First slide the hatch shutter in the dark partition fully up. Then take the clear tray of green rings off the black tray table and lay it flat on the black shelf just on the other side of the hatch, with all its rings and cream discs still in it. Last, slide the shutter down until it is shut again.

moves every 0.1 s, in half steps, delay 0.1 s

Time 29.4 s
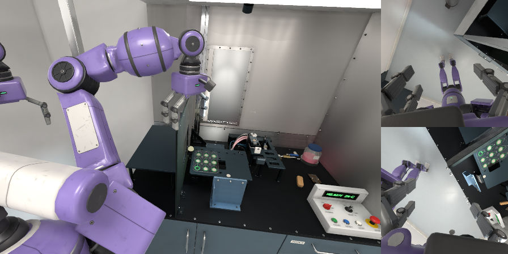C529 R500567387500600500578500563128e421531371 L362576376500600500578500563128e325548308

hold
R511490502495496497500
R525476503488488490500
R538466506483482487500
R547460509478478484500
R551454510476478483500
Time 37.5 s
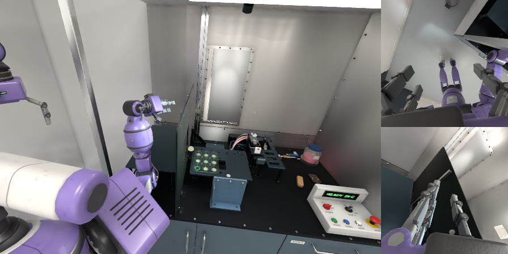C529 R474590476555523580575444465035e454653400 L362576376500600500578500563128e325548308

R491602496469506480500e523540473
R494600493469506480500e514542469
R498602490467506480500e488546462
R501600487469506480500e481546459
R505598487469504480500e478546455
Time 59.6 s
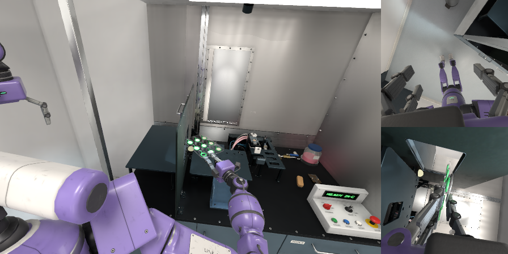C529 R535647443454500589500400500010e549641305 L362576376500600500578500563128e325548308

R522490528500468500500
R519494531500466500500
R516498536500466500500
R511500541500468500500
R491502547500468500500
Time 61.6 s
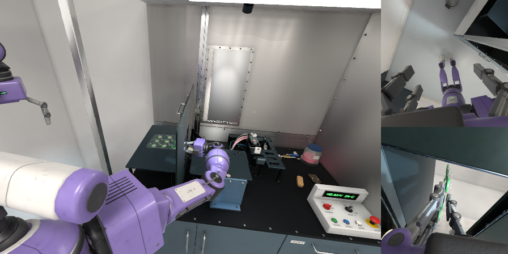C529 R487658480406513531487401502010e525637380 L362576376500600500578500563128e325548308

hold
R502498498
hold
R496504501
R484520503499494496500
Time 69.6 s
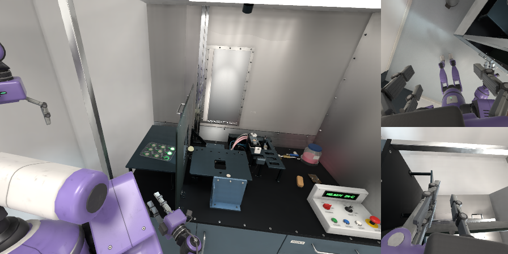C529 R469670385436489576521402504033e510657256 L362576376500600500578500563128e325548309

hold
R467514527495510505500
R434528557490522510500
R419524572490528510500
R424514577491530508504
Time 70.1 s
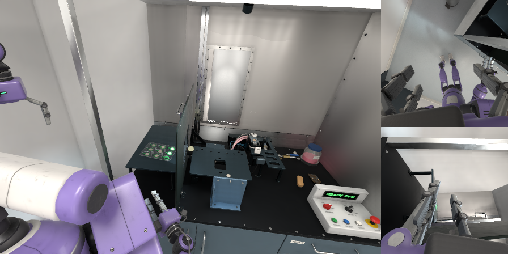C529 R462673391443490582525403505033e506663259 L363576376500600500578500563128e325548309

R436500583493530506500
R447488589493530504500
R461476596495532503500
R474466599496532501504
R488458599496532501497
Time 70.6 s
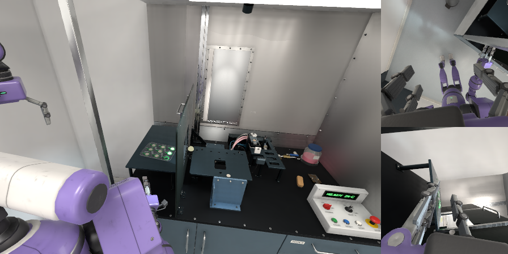C529 R446671418472492596531405501037e498685286 L363576376500600500578500563128e325548309

R500452596496532503500
R513446591495532507500
R522442587494532511500
R532440585493530516500
R539438580492528518500
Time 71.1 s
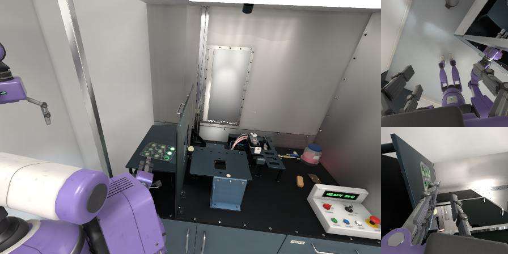C529 R448659441498495600536407496034e490694313 L362576376500600500578500563128e325548309

R546438574490528522500
R549438569489526527500
R546436566487524527504
R542432565484524524500
R533424562481526518500
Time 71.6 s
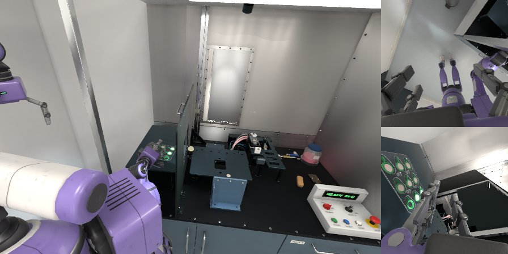C529 R460642461522507597553416494034e475694345 L362576376500600500578500563128e325548309

R524414558478528513500
R516406546478530503504
R509402533479530496497
R507398515480528492500
R511396502479528488500
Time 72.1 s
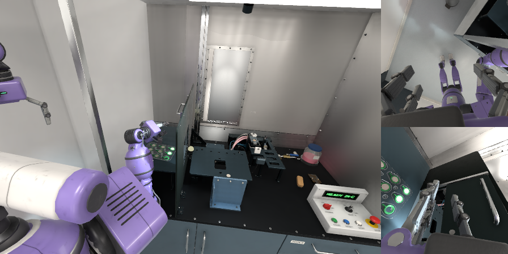C529 R466619475545526585558419494038e457675382 L362576376500600500578500563128e325548309

R518398490481530490507e439398572
R525404485482530493500e414404550
R533426491485526495500e419420533
R538452498489520498500e443442520
R527478503494510499500e469470508
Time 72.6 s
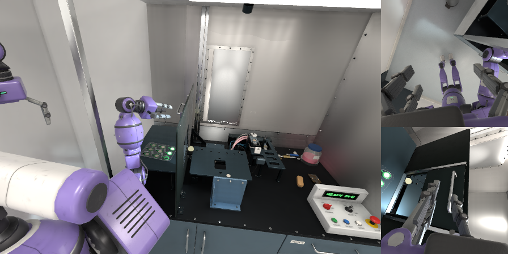C529 R473592473569537562550414495035e437645401 L362576376500600500578500563128e325548309

hold
hold
R498500500
hold
hold
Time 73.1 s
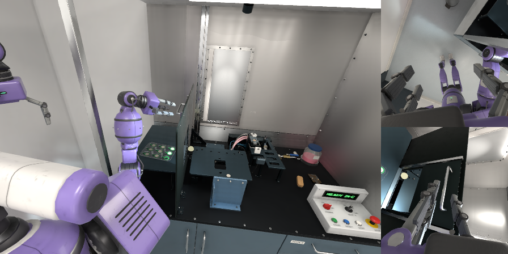C529 R475590473571537560550413495035e436644402 L362576376500600500578500563128e325548309

hold
R517508515500500500497
R532518528
R539520533
R537518531
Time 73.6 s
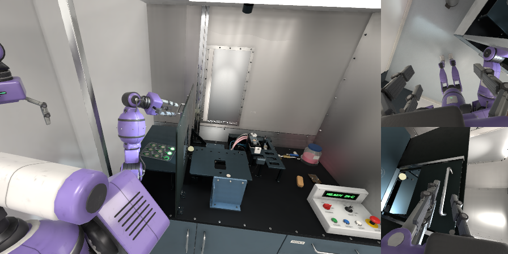C529 R481593478571538560550413495032e439645402 L362576376500600500578500563128e325548308

R530514524
R522512518
R510506510
hold
hold
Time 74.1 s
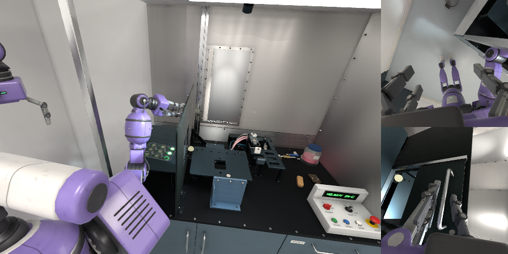C529 R486596482571537560550413495032e442646403 L362576376500600500578500563128e325548309

R500500498500500500475
hold
hold
hold
hold
hold
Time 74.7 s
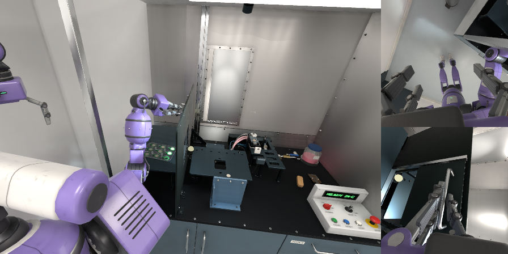C529 R486596482571538560550414495009e442646403 L362576376500600500578500563128e325548309

R500498500
hold
R500498500498498500497
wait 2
R500498500498500498504
hold
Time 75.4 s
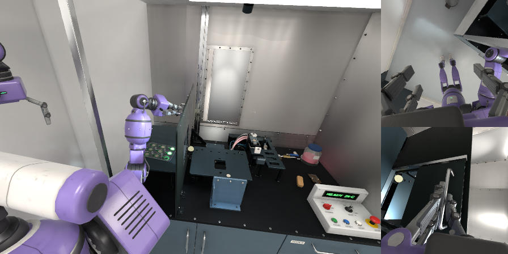C529 R486596482571537560550414494009e442646402 L362576376500600500578500563128e325548309

R500498500498498500500
R500498500498498500500
hold
hold
R500514500
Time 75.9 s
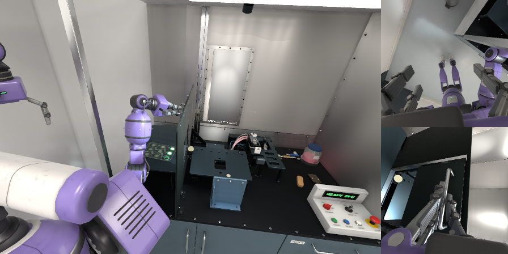C529 R486596482571537560550413493009e442646402 L362576376500600500578500563128e325548309

R500532500
R500560500
R500580500
R500596500
R500602500
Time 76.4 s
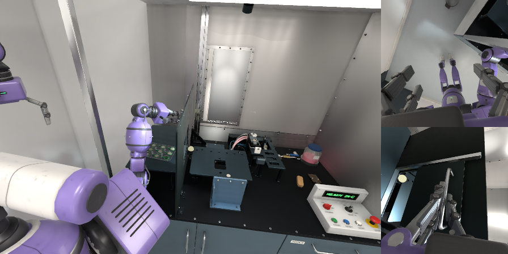C529 R486609482571536560549413493009e443654398 L362576376500600500578500563128e325548309

R500602500
R500596500
R500576500
R500554500
R500536500
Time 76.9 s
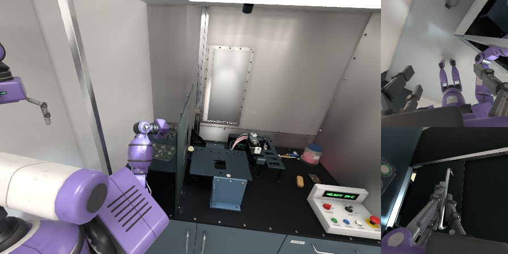C529 R486633482571536560549413493009e446670386 L362576376500600500578500563128e325548309

R500526500
R500518500
R500514500
R500510500
R500508500
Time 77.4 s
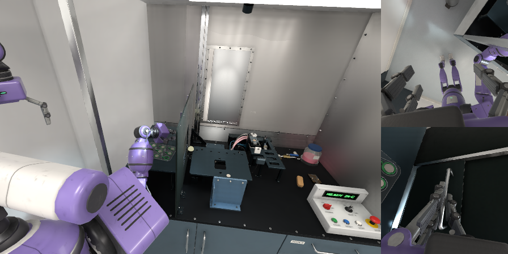C529 R486638482571536560549413493009e447673383 L362576376500600500578500563128e325548309

R500508500
hold
R500504500
R500504500
hold
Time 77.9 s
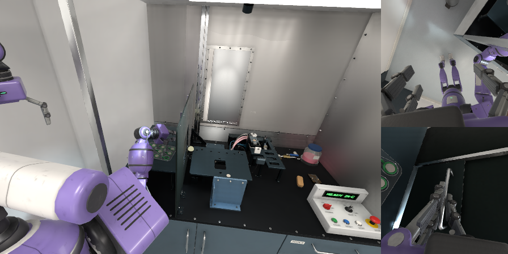C529 R486639482571536560549413493009e447673382 L362576376500600500578500563128e325548309

R500504500
R500504500
R500504500
hold
R500504500
hold
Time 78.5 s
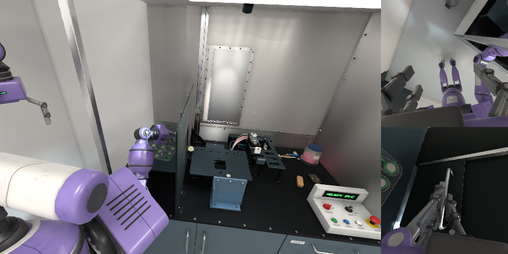C529 R486640482571536560549413493009e447674382 L362576376500600500578500563128e325548309

hold
R500502500
R500504500
hold
R500504500
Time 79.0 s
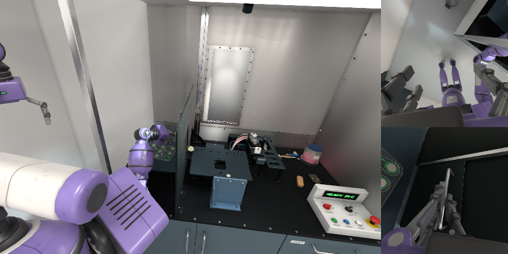C529 R486641482571536560549413493009e447674381 L362576376500600500578500563128e325548309

hold
hold
R500504500
hold
hold
R500506500
R500508500
R500510500
R500512500
R500502502500500500500
R500502500498500500500
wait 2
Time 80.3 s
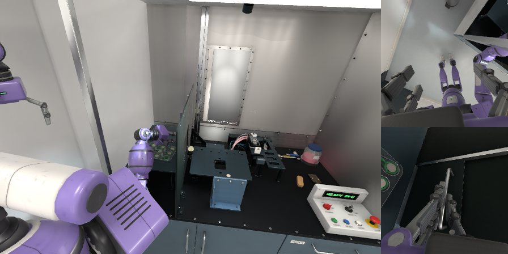C529 R486641482572535560549413493009e447674381 L362576376500600500578500563128e325548309

hold
hold
R500502500498500500525
R500502500496498501500
hold
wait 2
